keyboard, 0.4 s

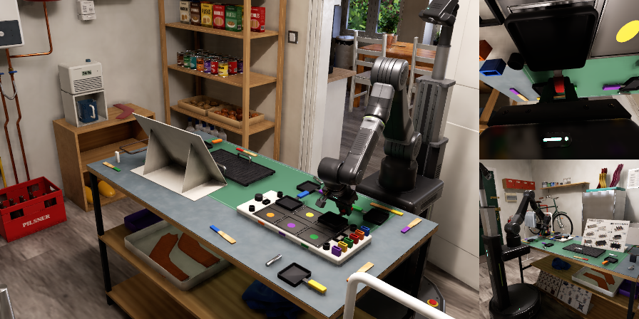R 381 813 1401, 36 87 35, -70 0 72, 19. Base. Camera 875, 0 40 92, 100 -1 0

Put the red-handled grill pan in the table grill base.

> a2 f9 w3 x19
